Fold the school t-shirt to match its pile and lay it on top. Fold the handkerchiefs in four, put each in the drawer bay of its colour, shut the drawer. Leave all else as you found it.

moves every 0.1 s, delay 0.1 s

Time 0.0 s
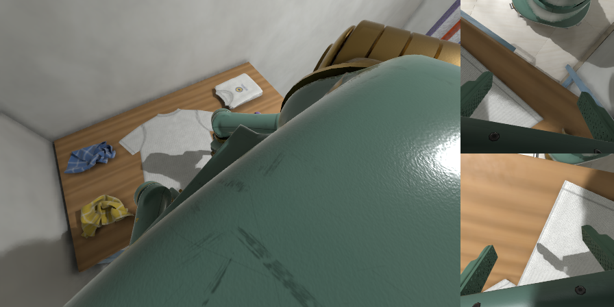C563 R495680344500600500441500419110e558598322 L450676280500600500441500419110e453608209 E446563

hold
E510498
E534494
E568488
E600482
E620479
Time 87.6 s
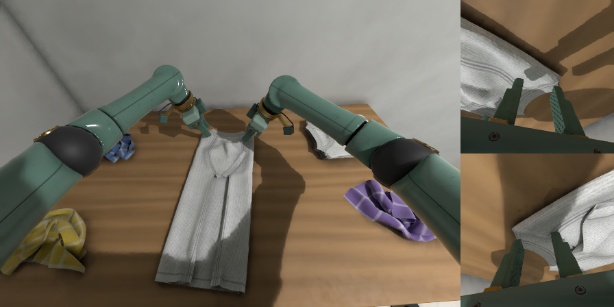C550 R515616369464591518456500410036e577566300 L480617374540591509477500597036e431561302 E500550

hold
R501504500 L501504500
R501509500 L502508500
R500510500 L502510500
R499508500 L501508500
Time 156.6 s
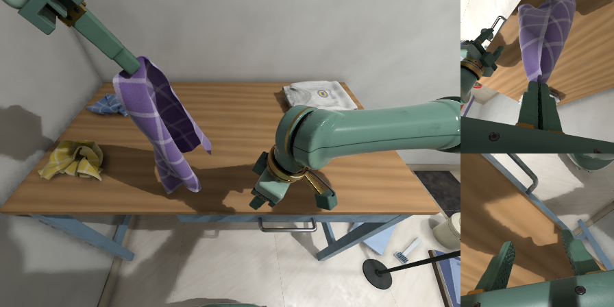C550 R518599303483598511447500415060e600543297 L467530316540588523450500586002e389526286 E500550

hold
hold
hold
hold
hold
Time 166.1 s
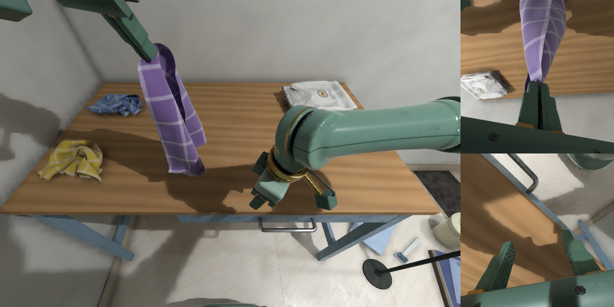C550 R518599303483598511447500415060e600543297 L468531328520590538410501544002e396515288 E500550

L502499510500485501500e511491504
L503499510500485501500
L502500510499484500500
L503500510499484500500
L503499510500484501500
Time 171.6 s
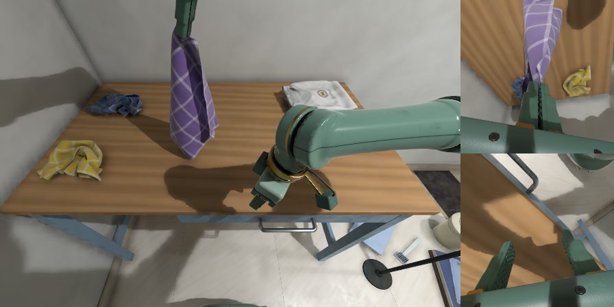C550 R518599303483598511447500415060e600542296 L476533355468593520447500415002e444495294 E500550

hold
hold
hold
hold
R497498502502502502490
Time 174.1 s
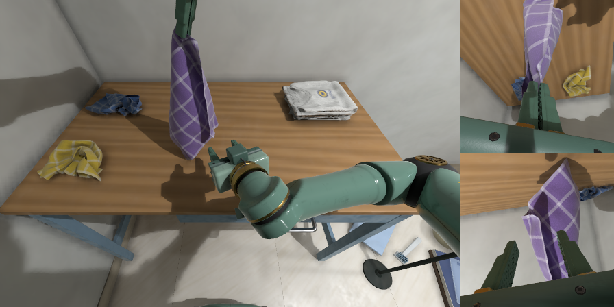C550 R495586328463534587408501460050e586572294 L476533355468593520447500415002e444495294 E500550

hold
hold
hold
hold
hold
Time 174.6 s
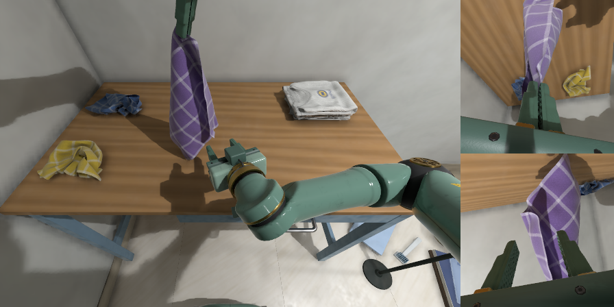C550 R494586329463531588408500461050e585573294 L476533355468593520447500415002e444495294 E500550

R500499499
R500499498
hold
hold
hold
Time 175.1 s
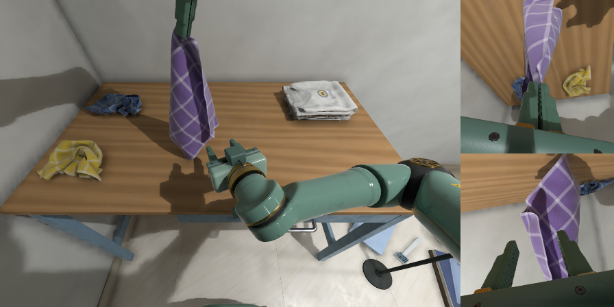C550 R494585329463531588408500461050e585573294 L476533355468593520447500415002e444495294 E500550

R499504505501501501500e498498501
R497508511502502501500e497498502
R496511516503502501500
R495512519503502501500
R495511520503503501500
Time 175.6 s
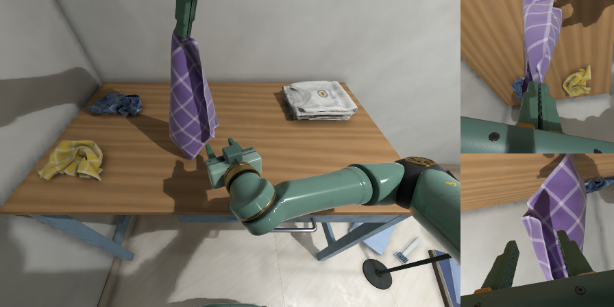C550 R493589334465528589407500464050e584573295 L476533355468593520447500415002e444495294 E500550

R494509521503503501500
R494509521e492495505
R494508522e493491506
R494506521e493492506
R493504519e493494505
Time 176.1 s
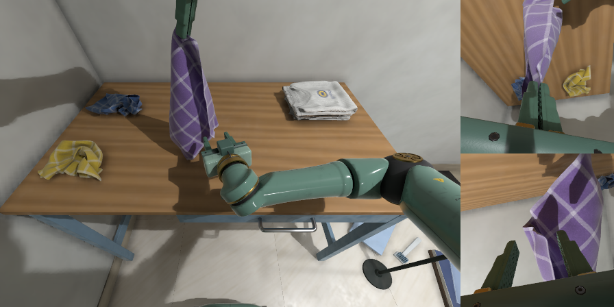C550 R490595346468525591406500467050e579572296 L476533355468593520447500415002e444495294 E500550

R494502516e493495504
R495501512e495496503
R498500507
hold
hold
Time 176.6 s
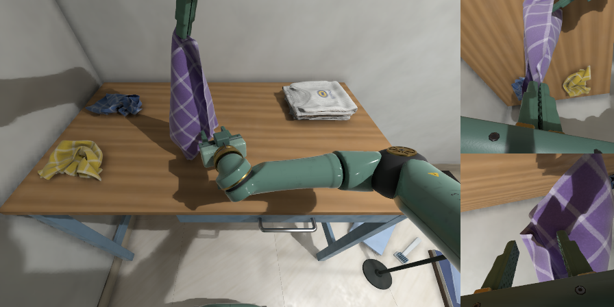C550 R487596353468525591406500467050e576570298 L476533355468593520447500415002e444495294 E500550

hold
hold
R500500499500500500460
R500500499500500500460
R500500499500500500467
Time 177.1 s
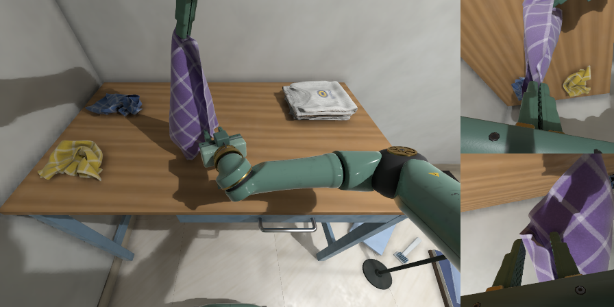C550 R487596353468525591406500467018e576570298 L476533355468593520447500415002e444495294 E500550

hold
hold
hold
R505498498499498499500 L501499498500500499500
R511497496498497498500 L502500496
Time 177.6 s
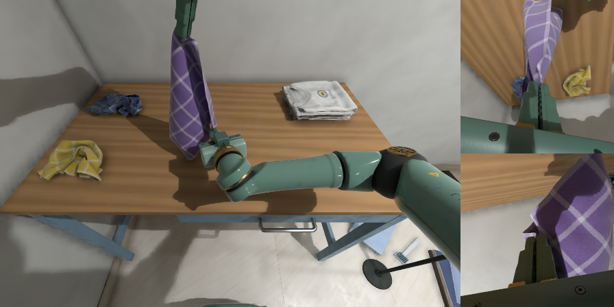C550 R487596352467525591406500466002e576570298 L476533355468593520447500415002e444495294 E500550

R516496495497496496500 L502500494499501499500
R518496494496495495500e523483500 L502500493498501498500
R520494494496494495500e526478500 L502500493498501498500
R523493493495493494500e529475498 L503500492498501498500
R525491492494493493500e530472496 L504500491498502498500
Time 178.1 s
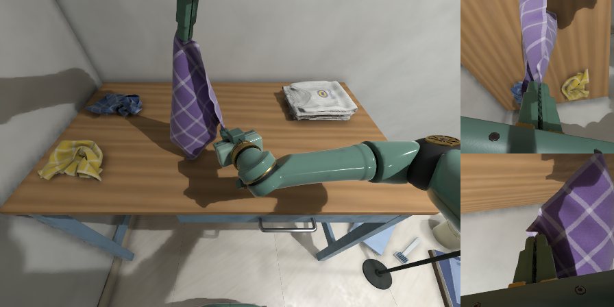C550 R497594350462533586410505458002e587563298 L478534352471594518445499416002e442495293 E500550

R527489492494492493500e532468493 L505500489498502497500
R529487491493491493500 L504501489498502497500
R531487490493491492500 L504501489498502497500
R531486490492490491500 L505502489497502497500
R531486489492490490500 L505503488497502497500
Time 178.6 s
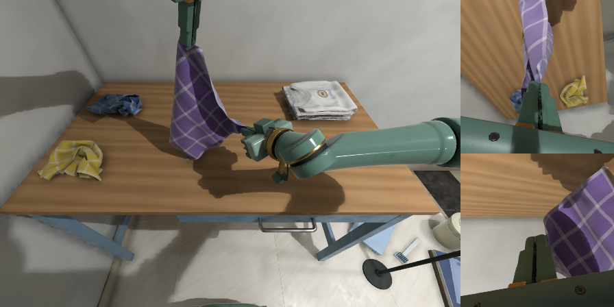C550 R512588345455549575418511443002e604547293 L480535347477596516442499418002e439493293 E500550

R531484488492490490500e525457479 L505504488497502496500
R530482487492489490500 L505504487497502496500
R529481488491489490500 L505505487497502497500
R528480488491489490500 L505505487497502497500
R527479489491490490500 L505506487497502496500e491504502
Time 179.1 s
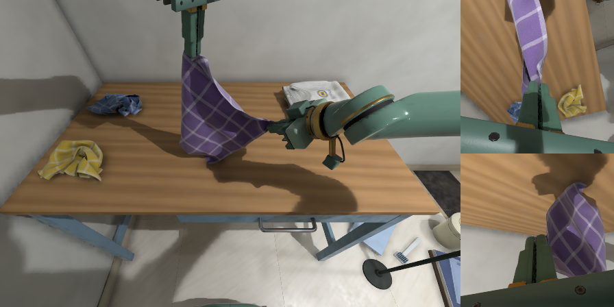C550 R528579339452566557433515427002e618526282 L483537341483598512439499421002e435493292 E500550

R526478489491490490500 L505506487497502496500e492505503
R525479489491489490500 L505506488498502497500
R523479490492489491500 L505507488498502497500
R520479491492489491500 L506508488497502497500
R518480491492489490500 L505508488497502496500
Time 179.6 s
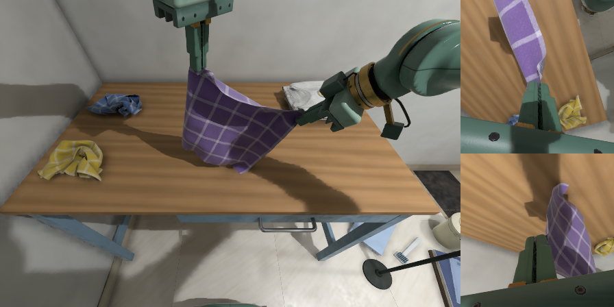C550 R541568334455581538451513414002e623513271 L486541335490599508436499423002e431495293 E500550

R516480491492490490500 L505508488497502496500
R515481491492490491500 L505508488497502497500
R514481491493491492500 L505507489498502497500
R513481491493491492500 L504507490498502497500
R510482492494492492500 L503507490498502498500
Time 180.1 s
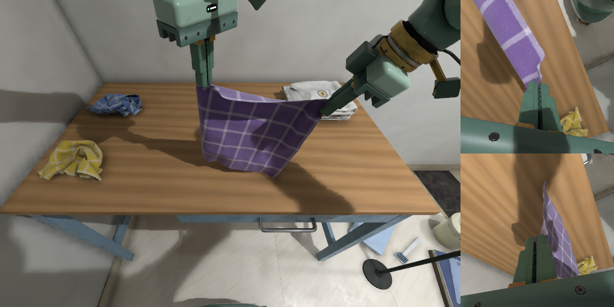C550 R549558329464591519469507405002e622508268 L488545329496600504433500426002e427497294 E500550

R508484493494493493500 L503507491498502498500
R507487494495494494500 L503505492498501498500
R506488494496494495500 L503505493498501498500
R505489495496495495500 L503504494
R503492496497496496500e496498504 L502503495499501499500
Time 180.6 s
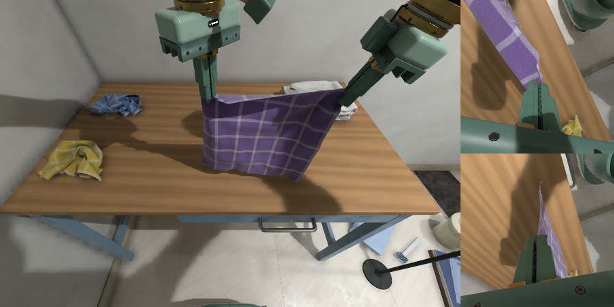C550 R553551326472596507481501402002e619503269 L490549325500600500431500427002e425499295 E500550

R501495497
hold
hold
hold
R500500500
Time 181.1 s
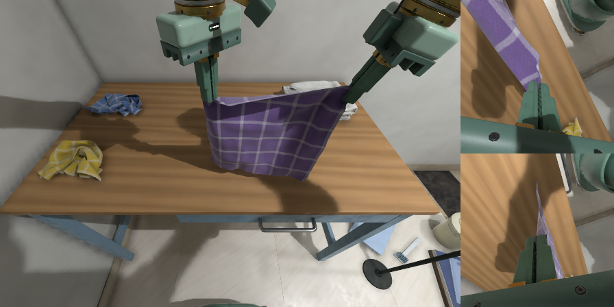C550 R554549325475597504483500401002e618502270 L491549324500600499431500428002e425500295 E500550

hold
hold
hold
hold
hold
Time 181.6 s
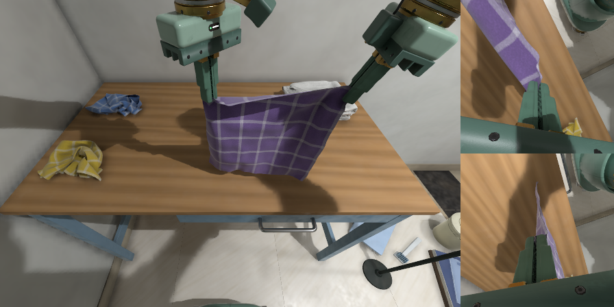C550 R554549325475597504483500401002e618502270 L491549324500600499431500428002e425500295 E500550

hold
hold
hold
hold
hold
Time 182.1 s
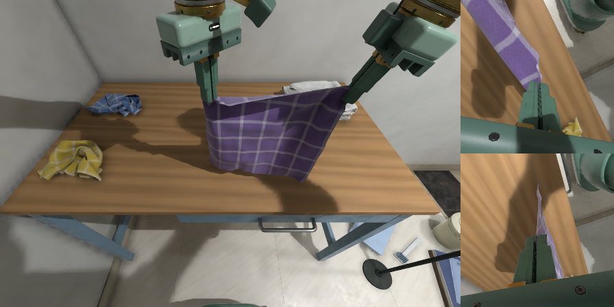C550 R554549325475597504483500401002e618502270 L491549324500600499431500428002e425500295 E500550

R501504500500498500500 L500505500501499500500
R501509501500497499500 L499510500501498500500
R501513502499496499500 L499513501501496499500
R500514503499495499500 L498514503501496499500
R501514506500495499500 L498515506501495499500
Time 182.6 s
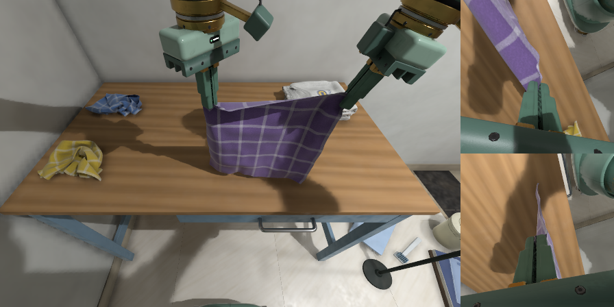C550 R554554326476597502488499401002e618504271 L490554325501600501434501425002e424501296 E500550

R501514510 L499515510501494498500
R500514516 L500514516501494498500
R500513522 L500513521501494498500e503516508
R500514523 L500514523502495498500
R500515522 L500515522502495497500
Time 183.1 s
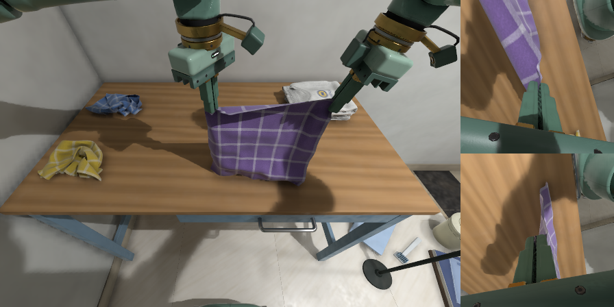C550 R554561334476597501492499400002e615507277 L490562333504600502442504419002e424508298 E500550

R500516520501500500500 L499515520502496497500
R500517519 L499516520502497497500
R500517519 L499518519502497498500
R499517519 L500519518502496498500
R499518518 L499519518502496497500
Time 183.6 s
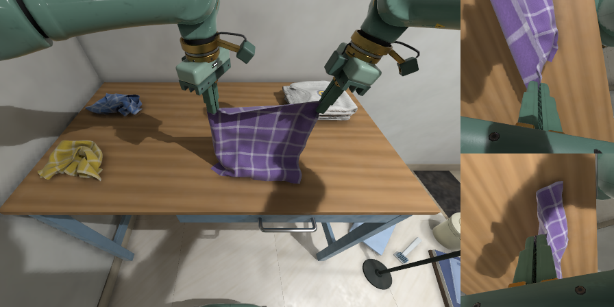C550 R554570345476597501492499400002e610512284 L490571343508600505448509415002e425516301 E500550

R500518517e490508512 L499518518502497497500
R501518518e489508511 L500517519502497497500e501509501
R501517518 L501517519502496497500e505515504
R501517518 L501518519502496497500
R501517518 L500520519503497497500
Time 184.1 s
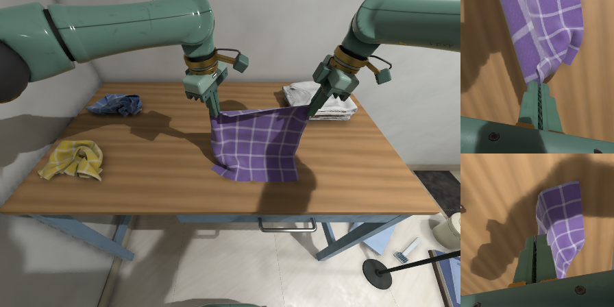C550 R554580355476597501492499400002e604518291 L490581354513599509454514412002e426523304 E500550

R500517518 L500518519503497497500
R500517518 L500517518502497497500
R500517517 L500517518502497497500
R500517517 L500517518502497497500
R500517517 L500516516502498497500
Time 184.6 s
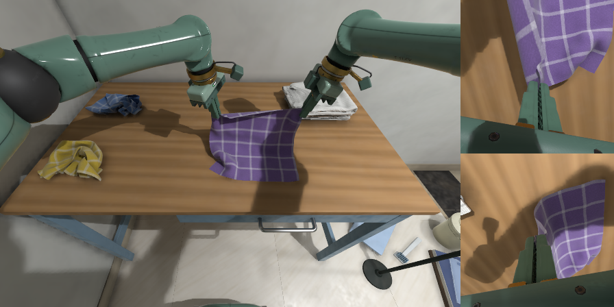C550 R554590364476597501492499400002e597525297 L490591364518598512460519410002e429532305 E500550

R499516516 L501515514502498497500
R499514513 L500513513502498498500
R499511511 L500511511502498498500
R500509508 L500509509502498498500
R500507506 L500507507
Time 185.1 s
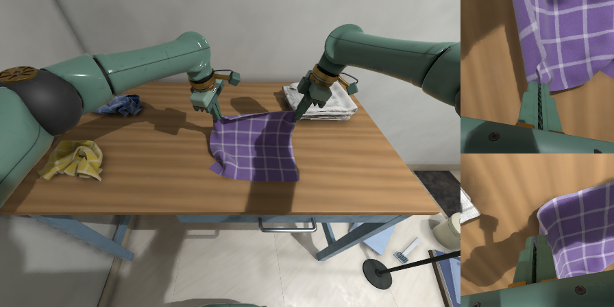C550 R554598372476597501492499400002e589533302 L490598371521596516464523409002e433539306 E500550

R500504503
hold
L500499499
hold
hold
